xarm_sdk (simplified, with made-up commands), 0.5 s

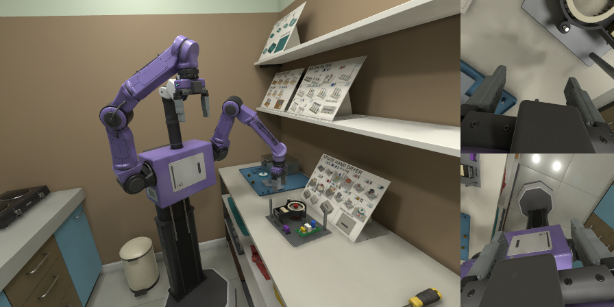R 351 -74 598, 0 0 -100, 0 -100 0, 94. L 378 412 135, 0 0 -100, 7 -100 0, 87. Base. Camera 975 -497 682, -70 65 -30, 70 71 -8
right.set_servo_cartesian([351.4, -74.0, 597.9, -179.8, -0.3, 0.1])
right.set_gripper_position(850)
left.set_servo_cartesian([378.2, 411.5, 134.9, -179.8, -0.2, 4.1])
left.set_gripper_position(791)
base.move(0.0, 0.0, 0.0)

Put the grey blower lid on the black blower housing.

right.set_servo_cartesian([351.1, -74.0, 597.9, -179.7, -0.3, 0.2])
left.set_servo_cartesian([283.3, 517.7, 113.2, -179.5, 0.0, 30.0])
left.set_gripper_position(818)
base.move(0.0, -0.1, 0.0)
